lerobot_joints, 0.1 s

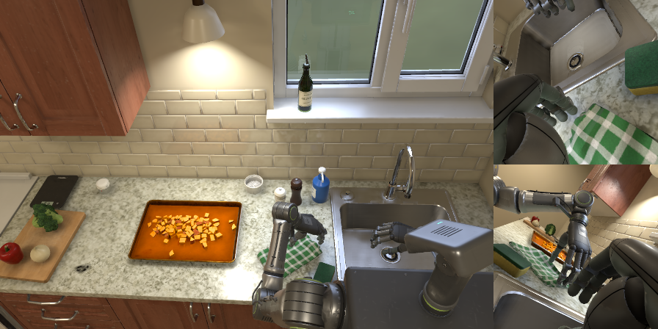R joints 14 4 101 74 -82 -62, 545 -40 988, 11 61 -79, 15 77 62, 40, tips 18 26 148, 25 84 149, 5 84 149, -15 85 145, -33 88 130. L joints 21 16 105 45 -102 -56, 586 241 954, 11 13 -99, -26 96 10, 102, tips 18 4 148, 25 -116 149, 5 -116 149, -15 -116 145, -33 -116 126. Torso joints 875. Camera -384 311 2292, 73 11 -68, 9 -99 -7
{"right_j1.pos": 14.2, "right_j2.pos": 3.6, "right_j3.pos": 100.7, "right_j4.pos": 74.2, "right_j5.pos": -82.4, "right_j6.pos": -62.4, "right_grip.pos": 35, "right_thumb_x.pos": 17.8, "right_thumb_y.pos": 26.4, "right_thumb_z.pos": 148.1, "right_index_x.pos": 25.1, "right_index_y.pos": 84.4, "right_index_z.pos": 149.4, "right_middle_x.pos": 4.7, "right_middle_y.pos": 84.5, "right_middle_z.pos": 149.4, "right_ring_x.pos": -14.7, "right_ring_y.pos": 85.1, "right_ring_z.pos": 144.9, "right_little_x.pos": -32.5, "right_little_y.pos": 87.9, "right_little_z.pos": 130.1, "left_j1.pos": 21.4, "left_j2.pos": 16.3, "left_j3.pos": 104.9, "left_j4.pos": 44.9, "left_j5.pos": -101.6, "left_j6.pos": -55.8, "left_grip.pos": 89, "left_thumb_x.pos": 18.1, "left_thumb_y.pos": 3.9, "left_thumb_z.pos": 148.4, "left_index_x.pos": 25.2, "left_index_y.pos": -115.8, "left_index_z.pos": 149.1, "left_middle_x.pos": 5.0, "left_middle_y.pos": -115.7, "left_middle_z.pos": 149.2, "left_ring_x.pos": -14.9, "left_ring_y.pos": -116.4, "left_ring_z.pos": 145.0, "left_little_x.pos": -33.1, "left_little_y.pos": -116.3, "left_little_z.pos": 125.9, "t1.pos": 874.7}

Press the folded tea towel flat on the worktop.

{"right_j1.pos": 14.2, "right_j2.pos": 3.7, "right_j3.pos": 100.7, "right_j4.pos": 74.2, "right_j5.pos": -82.4, "right_j6.pos": -62.4, "right_grip.pos": 35, "right_thumb_x.pos": 17.9, "right_thumb_y.pos": 26.6, "right_thumb_z.pos": 147.9, "right_index_x.pos": 25.1, "right_index_y.pos": 84.5, "right_index_z.pos": 149.4, "right_middle_x.pos": 4.7, "right_middle_y.pos": 84.0, "right_middle_z.pos": 149.5, "right_ring_x.pos": -14.6, "right_ring_y.pos": 85.2, "right_ring_z.pos": 145.2, "right_little_x.pos": -32.4, "right_little_y.pos": 88.1, "right_little_z.pos": 130.1, "left_j1.pos": 21.3, "left_j2.pos": 16.0, "left_j3.pos": 104.6, "left_j4.pos": 44.4, "left_j5.pos": -101.5, "left_j6.pos": -56.2, "left_grip.pos": 89, "left_thumb_x.pos": 18.2, "left_thumb_y.pos": 3.8, "left_thumb_z.pos": 148.4, "left_index_x.pos": 25.1, "left_index_y.pos": -115.9, "left_index_z.pos": 149.1, "left_middle_x.pos": 5.0, "left_middle_y.pos": -115.9, "left_middle_z.pos": 149.3, "left_ring_x.pos": -14.8, "left_ring_y.pos": -116.6, "left_ring_z.pos": 145.0, "left_little_x.pos": -33.1, "left_little_y.pos": -116.6, "left_little_z.pos": 125.8, "t1.pos": 874.7}
